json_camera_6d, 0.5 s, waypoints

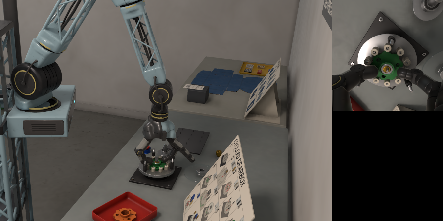R -32 191 1487, -5 92 38, 95 -7 30, 35, tips 0 -30 158, 30 124 157, 0 28 160, -30 125 157. Camera 792, 5 -93 -37
{"arm": {"position": [-0.032, 0.191, 1.487], "rotation": [-0.309, -0.374, 0.875, 0.950, -0.073, 0.304], "gripper": 0.035, "thumb": [0.000, -0.030, 0.158], "index": [0.030, 0.124, 0.157], "middle": [0.000, 0.028, 0.160], "ring": [-0.030, 0.125, 0.157]}}

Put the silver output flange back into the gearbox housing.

{"arm": {"position": [-0.027, 0.144, 1.482], "rotation": [-0.275, -0.375, 0.885, 0.960, -0.061, 0.273], "gripper": 0.035, "thumb": [0.000, -0.031, 0.159], "index": [0.030, 0.124, 0.156], "middle": [0.000, 0.029, 0.160], "ring": [-0.030, 0.124, 0.157]}}
